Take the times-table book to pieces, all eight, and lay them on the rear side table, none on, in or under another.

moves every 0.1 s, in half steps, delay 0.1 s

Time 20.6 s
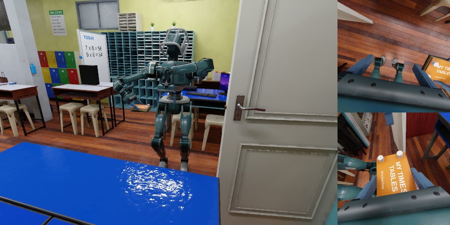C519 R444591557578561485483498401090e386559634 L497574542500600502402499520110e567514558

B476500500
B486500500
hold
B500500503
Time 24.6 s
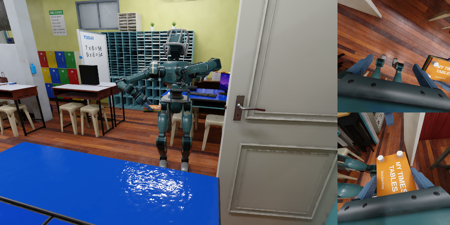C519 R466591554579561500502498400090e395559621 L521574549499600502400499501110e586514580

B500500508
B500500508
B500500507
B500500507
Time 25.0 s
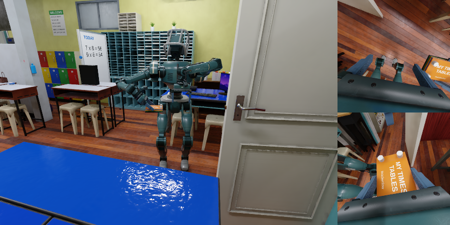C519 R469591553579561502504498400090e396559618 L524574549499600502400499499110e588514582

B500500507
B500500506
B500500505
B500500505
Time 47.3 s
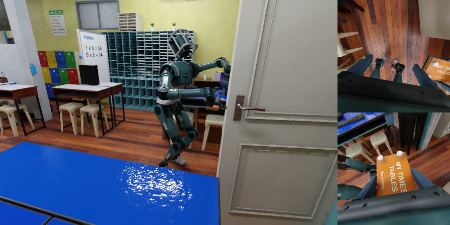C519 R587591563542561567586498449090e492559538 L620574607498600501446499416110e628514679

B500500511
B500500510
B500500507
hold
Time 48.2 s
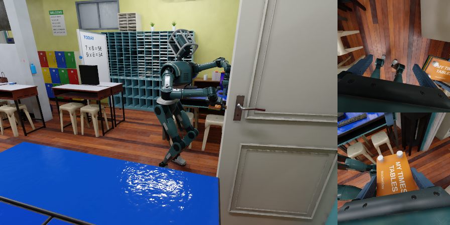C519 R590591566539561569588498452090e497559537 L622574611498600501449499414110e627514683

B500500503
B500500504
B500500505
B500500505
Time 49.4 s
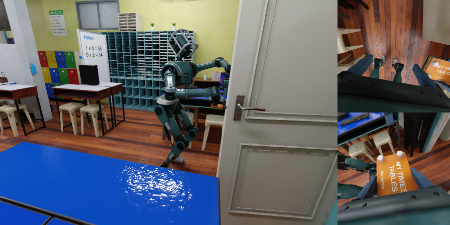C519 R595591570536561571590498456090e503559537 L625574616498600500454499411110e626514688

B500500508
B500500508
B500500509
B500500509
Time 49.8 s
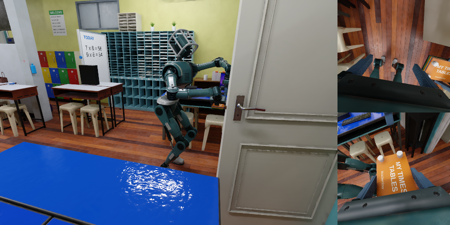C519 R598591572534561571591498459090e507559536 L626574619498600500456499410110e626514691

B500500509
B500500508
B500500509
B500500509
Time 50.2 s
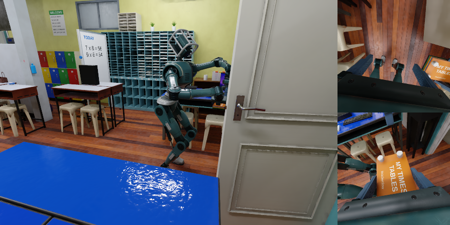C519 R600591574532561572592498461090e510559536 L628574622498600500458499409110e625514694

B500500509
B500500508
B500500508
B500500508
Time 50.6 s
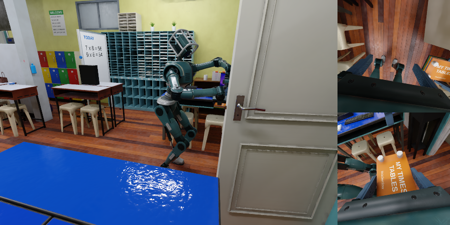C519 R603591576530561573593498464090e514559536 L629574625498600500461499408110e624514697

B500500508
B500500507
B500500507
B500500507
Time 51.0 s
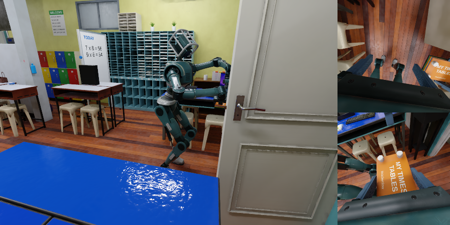C519 R605591578528561574594498466090e517559536 L630574628498600500463499407110e624514699

B500500506
B500500506
B500500506
B500500505
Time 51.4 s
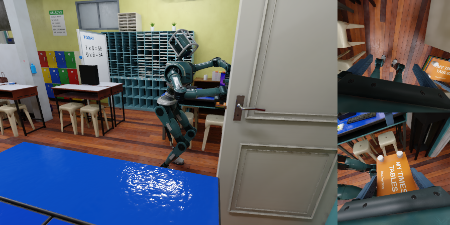C519 R607591580527561574595498468090e519559536 L630574630498600500465499406110e623514701

B500500504
B500500504
B500500504
B500500503
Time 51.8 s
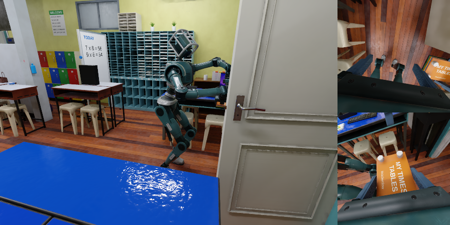C519 R608591581526561575595498469090e521559536 L631574631498600500466499406110e622514703

B500500502
B500500502
hold
hold
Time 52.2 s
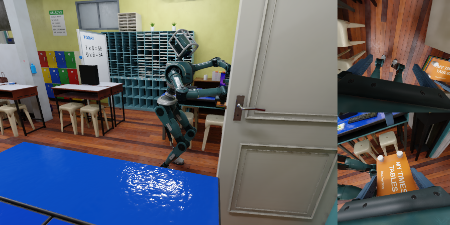C519 R609591582525561575595498470090e522559536 L631574632498600500467499406110e622514704

B500500502
B500500505
B500500509
B500500512
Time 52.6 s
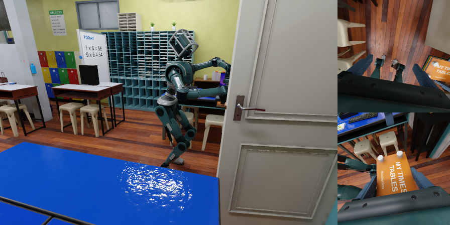C519 R610591583524561575596498471090e523559536 L632574633498600500468499405110e622514704

B500500511
B500500506
hold
hold
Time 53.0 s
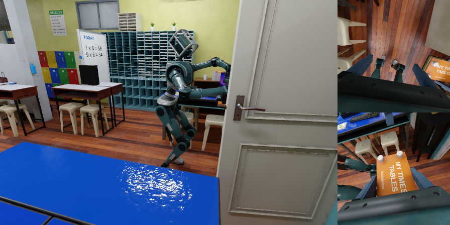C519 R612591585522561576596498473090e527559536 L632574636498600500470499405110e621514708

B500500501
B500500502
B500500503
B500500503
B500500503
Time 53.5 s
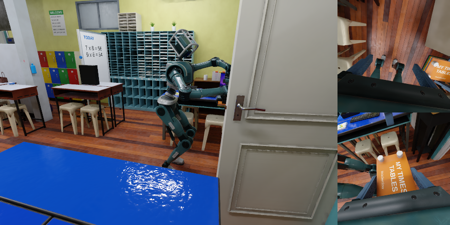C519 R612591586522561576596498474090e528559536 L633574637498600500471499404110e621514708

B500500504
B500500505
B500500505
B500500505
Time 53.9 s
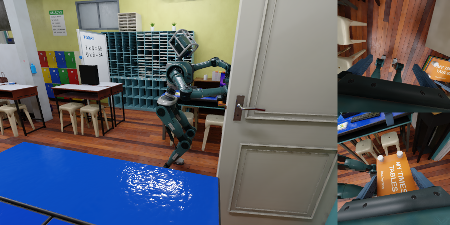C519 R613591587521561576597498475090e530559536 L633574638498600500472499404110e620514709

B500500506
B500500507
B500500507
B500500507
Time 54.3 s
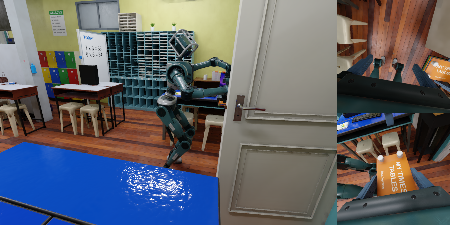C519 R615591589520561577597498477090e532559536 L633574641498600500474499404110e619514711

B500500507
B500500508
B500500508
B500500508
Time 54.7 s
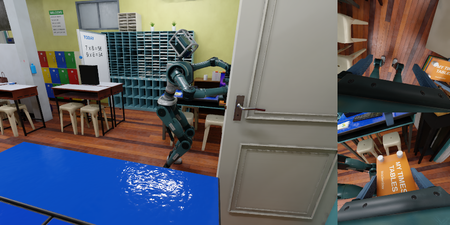C519 R616591591518561577598498479090e535559537 L634574643498600500476499403110e618514713

B500500508
B500500509
B500500509
B500500509
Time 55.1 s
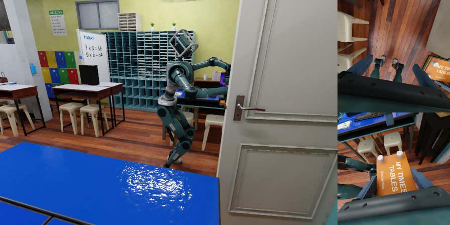C519 R618591593516561577598498481090e538559537 L635574646498600500478499402110e617514716

B500500508
B500500508
B500500509
B500500509
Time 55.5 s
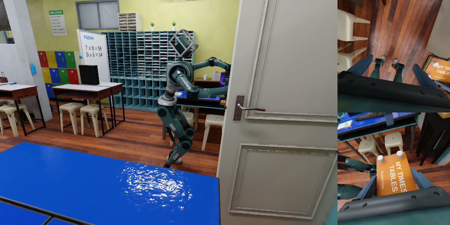C519 R620591596514561578599498484090e542559538 L635574649498600500481499402110e616514719

B500500508
B500500508
B500500508
B500500508
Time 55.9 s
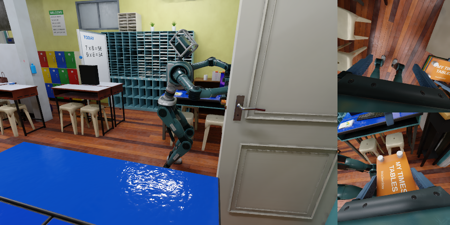C519 R622591599512561578599498487090e545559539 L636574652498600500484499401110e614514721

B500500508
B500500507
B500500506
B500500506
